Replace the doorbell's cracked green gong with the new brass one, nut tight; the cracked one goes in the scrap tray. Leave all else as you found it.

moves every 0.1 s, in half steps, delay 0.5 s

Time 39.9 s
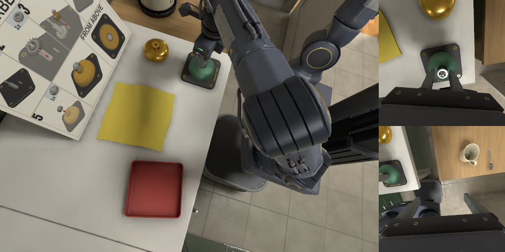C572 R564605400500600500534500594110e641547384 L528636347500600500561500579035e540561272

hold
hold
hold
hold
hold
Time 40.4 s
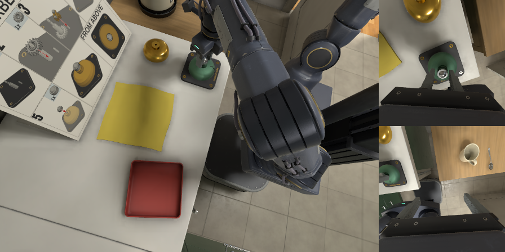C572 R564605400500600500534500594110e641547384 L528636347500600500570500571029e540561271

L501498498498452501500
L501498498498406501500
L501498498500388500500
L501498496500388500500
L501498498500390500500
L501498498500390500500
L499498498499386498500
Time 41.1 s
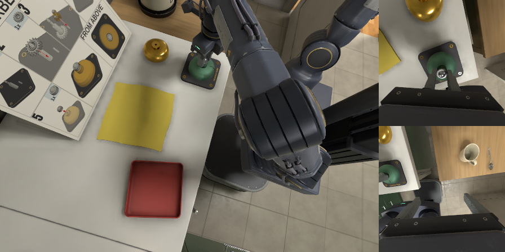C572 R564605400500600500534500594110e641547384 L529636347500600500560500580025e540561272

L499498498499388498500
L499498498500388500500
L499500498498388501500
L499498498498390501500
L499498498500390500500
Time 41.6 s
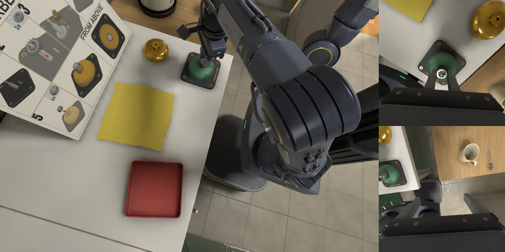C572 R564605400500600500534500594110e641547384 L528636348500600501452500588025e548555275

L501500498500388500500
L501500498500386500500
L501500498500386500500
L501500498500386500500
L501500498500386500500
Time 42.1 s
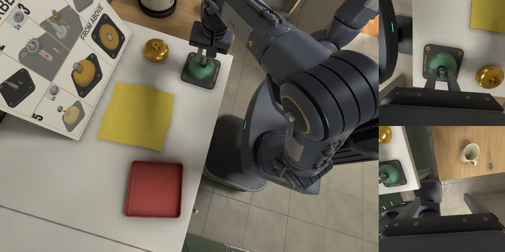C572 R564605400500600500534500594110e641547384 L528636347500600500401500513025e553553277

L501500496500388500500
L501500498500386500500
L501500498500386500500
L501500498502388499500
L501500498500386500500
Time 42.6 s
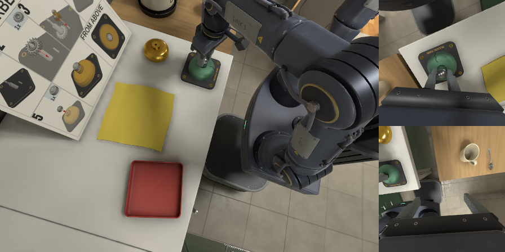C572 R564605400500600500534500594110e641547384 L528636347500600500447500415025e561550281

L501500498500386500500
L501500498500388500500
L501498498500390500500
L501496498500394500500e533500522
L501494498500434500500
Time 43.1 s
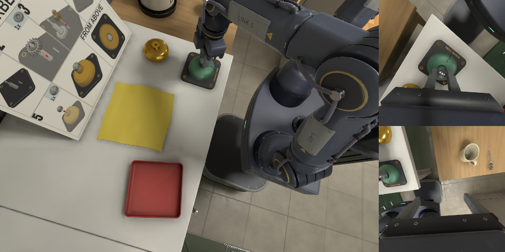C572 R564605400500600500534500594110e641547384 L528636347500600500538500407025e566549284

L501492498
L499494498
hold
hold
hold
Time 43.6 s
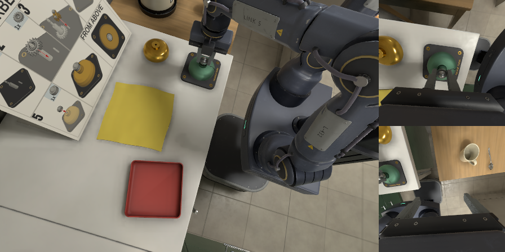C572 R564605400500600500534500594110e641547384 L529636347500600500600500492025e574549290

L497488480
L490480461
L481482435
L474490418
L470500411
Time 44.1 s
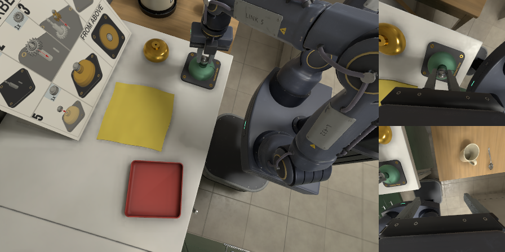C572 R564605400500600500534500594110e641547384 L528635347500600500600500495025e574549290

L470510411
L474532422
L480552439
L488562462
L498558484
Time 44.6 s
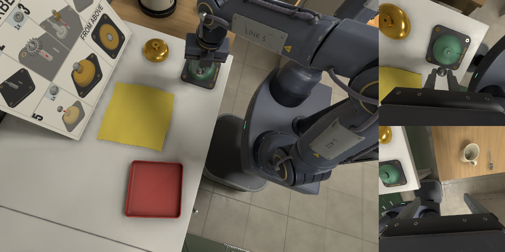C572 R564605400500600500534500594110e641547384 L524632333500600500600500495022e574546281

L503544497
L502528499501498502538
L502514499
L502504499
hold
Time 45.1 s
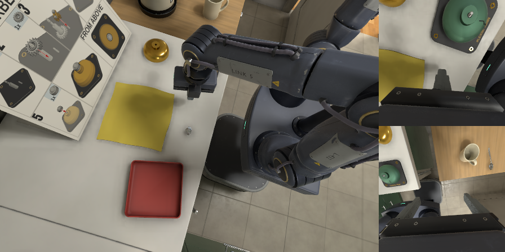C572 R564605400500600500534500594110e640547384 L518644317500600500600500495000e571546274

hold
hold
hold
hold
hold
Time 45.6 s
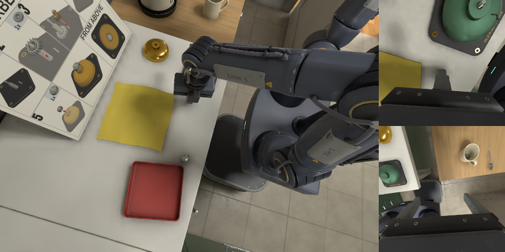C572 R564605400500600500534500594110e641547384 L518649317500600500600500496004e569547277

hold
L502482499500500500522
L502460499
L502436508
L503422520
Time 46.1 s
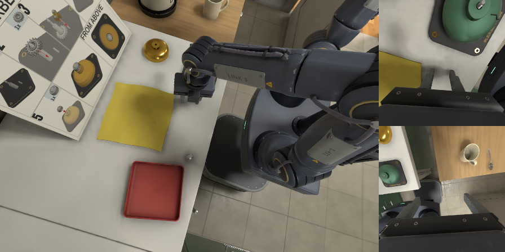C572 R564605400500600500534500594110e641547384 L518649317500600500600500496038e569547277

L514428544
L526444568
L534470582
L535490586
L528500575
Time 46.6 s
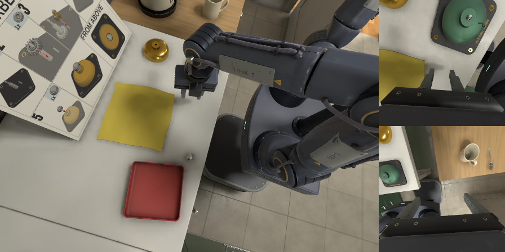C572 R564605400500600500534500594110e641547384 L518639319500600500600500496044e571546274

L522502562
L517502541
L511500526
L507500513
L505500505
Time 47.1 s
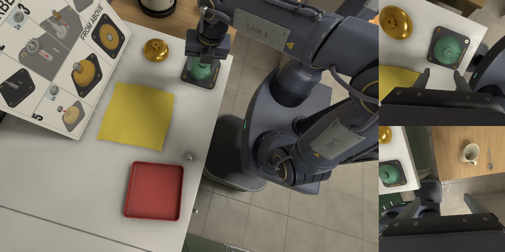C572 R564605400500600500534500594110e640547384 L526630340500600500600500496060e575547284

L502498499
hold
hold
L501514498500500500482
L504530499
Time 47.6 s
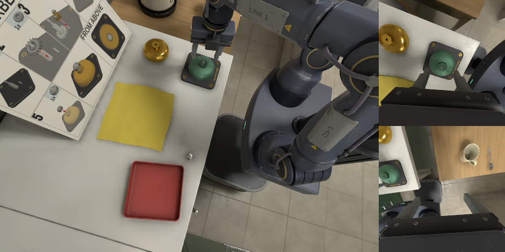C572 R564605400500600500534500594110e641547384 L528630347500600500600500496060e575548289

L504538499
L503536497
L501526498
L501518498
L501508498
hold
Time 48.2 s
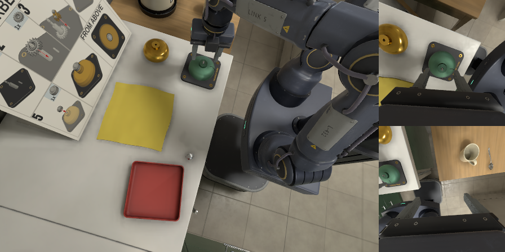C572 R564605400500600500534500594110e641547384 L529633347500600500600500496053e575548290

hold
L501498498502500499460
L501500498502500499460
L499500498500500500460
hold
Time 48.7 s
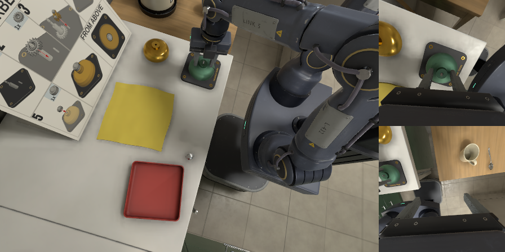C572 R564605400500600500534500594110e641547384 L529640347500600500600500496042e574549292

L501498498500500500468
L501498498
hold
hold
hold
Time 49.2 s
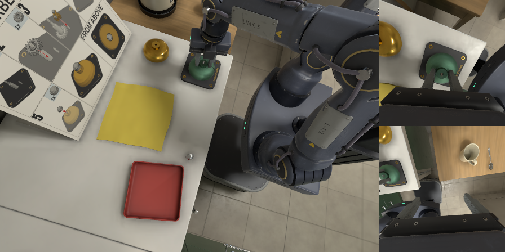C572 R564605400500600500534500594110e641547384 L529640347500600500600500496027e574549292

hold
L501484498
L501468498
L499454498
L497444495
L491442465
L482450432
L472470408
L465488398
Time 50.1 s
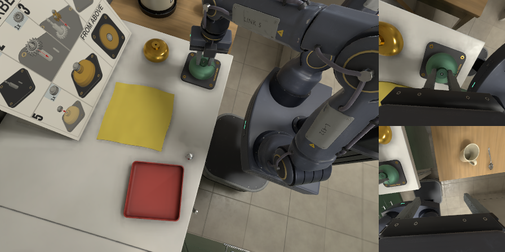C572 R564605400500600500534500594110e641547384 L529637347500600500600500496027e574549291

L465496398
L464494396
L463492398
L463492398
L465494399
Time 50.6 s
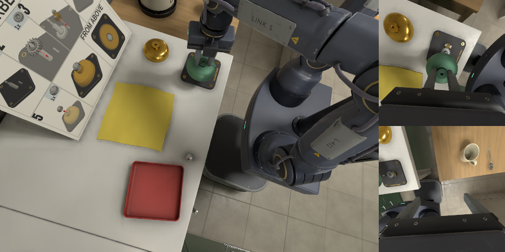C572 R564605400500600500534500594110e641547384 L524625333500600500600500496027e575545275

L467498399
L467498399
L464498396
L464498400
L462500400
